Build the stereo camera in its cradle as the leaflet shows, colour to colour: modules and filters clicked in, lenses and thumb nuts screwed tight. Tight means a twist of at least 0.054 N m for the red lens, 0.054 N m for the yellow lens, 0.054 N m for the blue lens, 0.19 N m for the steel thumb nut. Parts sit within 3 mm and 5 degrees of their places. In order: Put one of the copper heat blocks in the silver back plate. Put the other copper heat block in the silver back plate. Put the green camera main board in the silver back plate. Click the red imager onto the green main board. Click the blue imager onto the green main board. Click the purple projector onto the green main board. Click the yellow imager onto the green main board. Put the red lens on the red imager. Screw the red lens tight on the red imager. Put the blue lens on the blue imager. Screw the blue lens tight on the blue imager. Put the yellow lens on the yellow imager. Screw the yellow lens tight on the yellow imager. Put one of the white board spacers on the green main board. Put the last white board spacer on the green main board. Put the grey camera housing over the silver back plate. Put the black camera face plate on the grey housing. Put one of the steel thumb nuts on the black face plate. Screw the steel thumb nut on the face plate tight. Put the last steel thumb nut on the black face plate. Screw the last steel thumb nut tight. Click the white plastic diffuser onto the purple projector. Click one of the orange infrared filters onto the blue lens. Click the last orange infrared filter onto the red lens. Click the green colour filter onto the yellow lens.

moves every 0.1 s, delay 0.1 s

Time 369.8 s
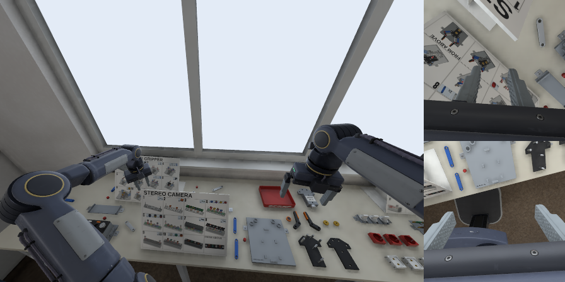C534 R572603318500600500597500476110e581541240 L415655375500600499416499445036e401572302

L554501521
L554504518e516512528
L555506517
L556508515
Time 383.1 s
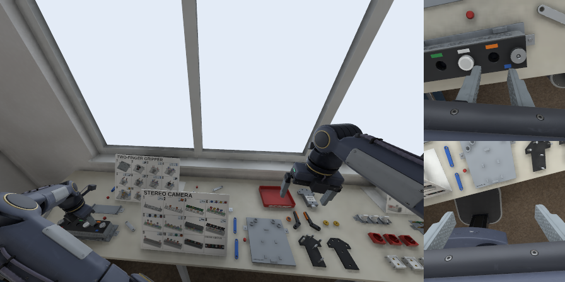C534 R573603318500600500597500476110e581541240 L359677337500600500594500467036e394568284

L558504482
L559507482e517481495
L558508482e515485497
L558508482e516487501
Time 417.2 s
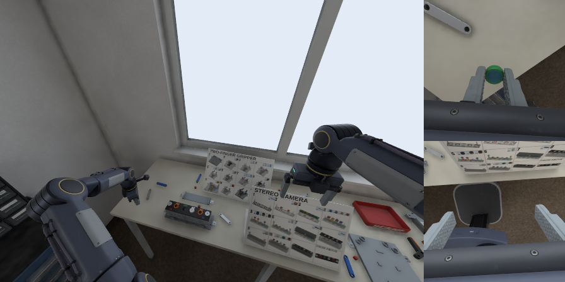C534 R572604318500600500597500476110e581541240 L391689373499600500549500413024e395587308

hold
hold
L512493498
L525487496
L539481492
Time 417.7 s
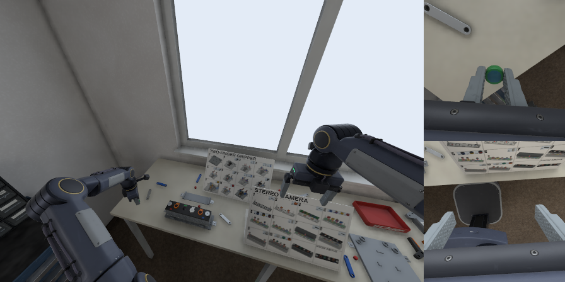C534 R573604318500600500597500476110e581541240 L395687372500600500549500413024e397583307

L550478490
L554479488
L557480486
L556483486500500499500e516483499
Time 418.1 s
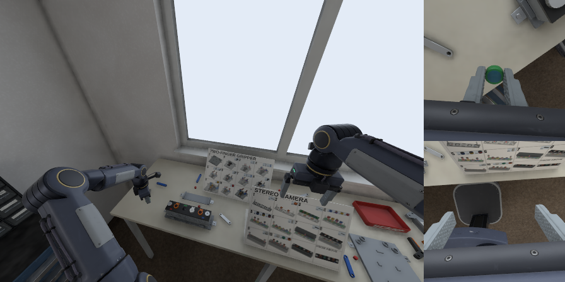C534 R572604318500600500597500476110e581541240 L416679368499600500549501413024e405572306

L556488487e515488502
L559493488e518492509
L558497491
L555501494
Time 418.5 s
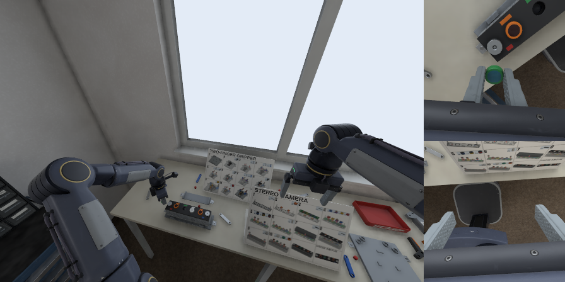C534 R572603318500600500597500476110e581541240 L441674363499600500549501413024e413567309

L548503496
L535505497
L521506498
L510503499
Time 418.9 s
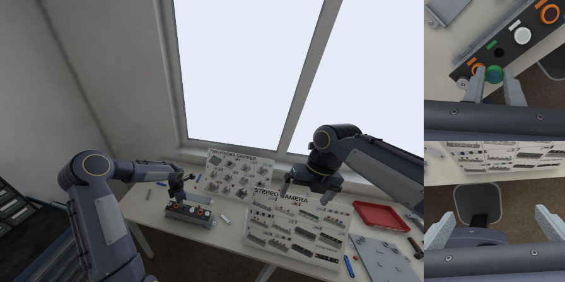C534 R572604318500600500597500476110e581541240 L459676361499600500549500413024e420569316

hold
hold
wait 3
L499500500
hold
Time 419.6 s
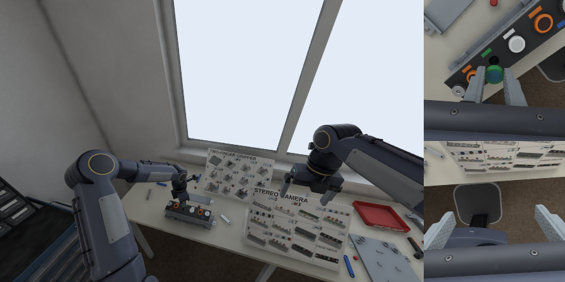C534 R572604318500600500597500476110e581541240 L461677361500600500549500413024e420569316

hold
hold
L500508499
L500516499
L501520499
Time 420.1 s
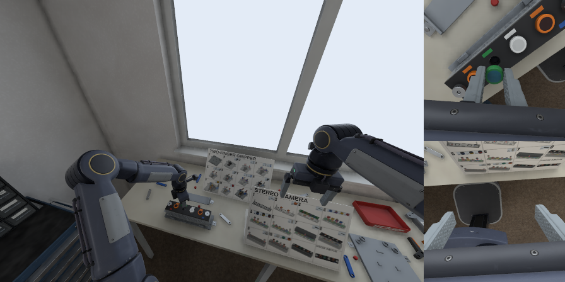C534 R572604318500600500597500476110e581541240 L461680362500600500549500413024e420571318

L501519499
L500514499
L500509499
L500507499
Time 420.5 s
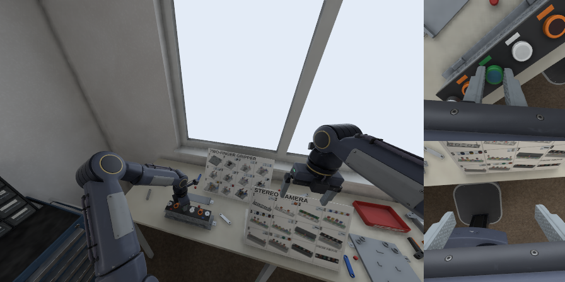C534 R572604318500600500597500476110e581541240 L461687362500600500549500413024e421574321

L500506499e498507504
L500504499
hold
hold
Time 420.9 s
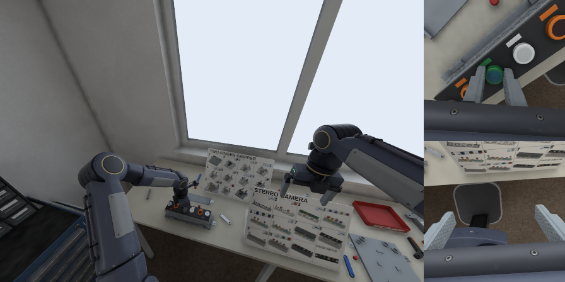C534 R572604318500600500597500476110e581541240 L461689362500600500549501413024e421576322

L500501499
L500498499
hold
hold
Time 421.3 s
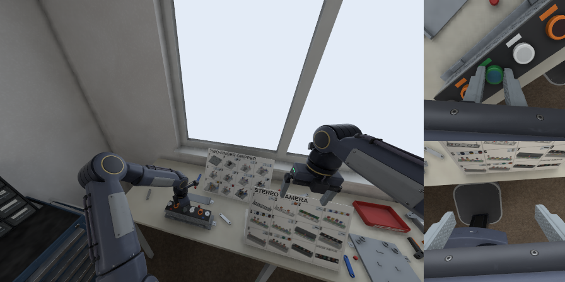C534 R572604318500600500597500476110e581541240 L461688361500600500549500413024e421575322

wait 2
L500498499500500500540
L500498499500500500540
L500498499500500500540
L500498499500500500540
L500498499500500500540
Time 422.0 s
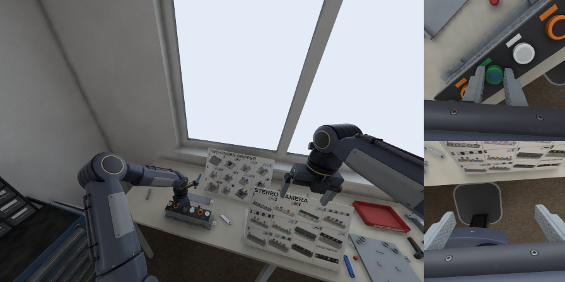C534 R572604317500600500597500476110e581541240 L461688362500600500549500413039e421575322

L500499499500500500531
hold
hold
hold
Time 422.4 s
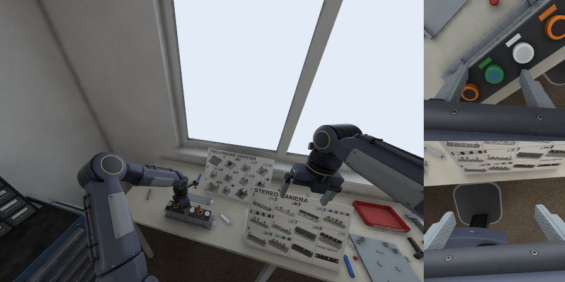C534 R572604318500600500597500476110e581541240 L461688362500600500549500413077e421575321

hold
L500495499
L500485499
L496474499
L490467501
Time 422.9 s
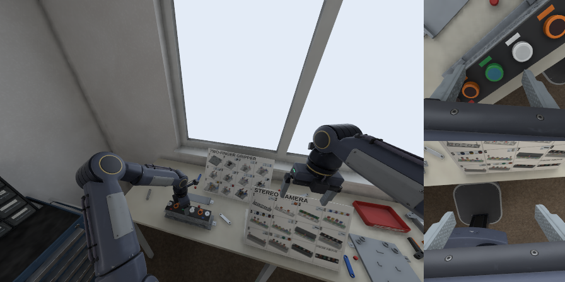C534 R572604318500600500597500476110e581541239 L461684361500600500549500413077e420572318

L485464502
L482466503
L483472503
L488480503
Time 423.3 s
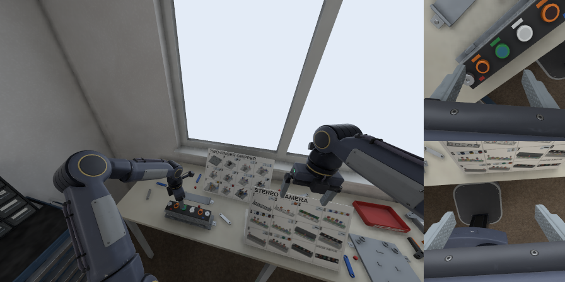C534 R572604318500600500597500476110e581541240 L454669363500600500549500413077e417565310

L493488501
L497495500
hold
hold
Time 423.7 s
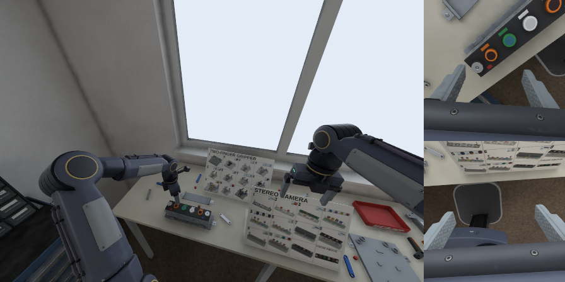C534 R572604318500600500597500476110e581541240 L451665364500600500549500413077e416564308

hold
hold
hold
hold
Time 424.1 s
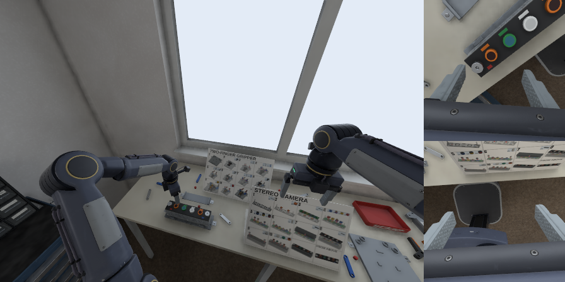C534 R572604318500600500597500476110e581541240 L451665364500600500549500413077e416564308

hold
hold
hold
hold
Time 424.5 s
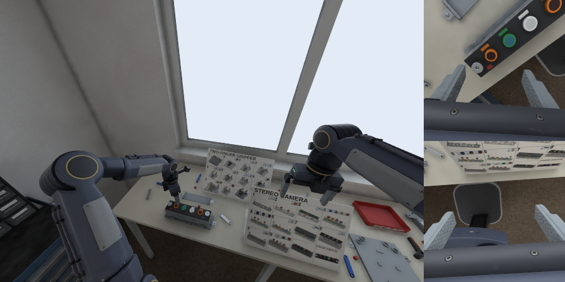C534 R572604318500600500597500476110e581541240 L451665364500600500549500413077e416564308

done
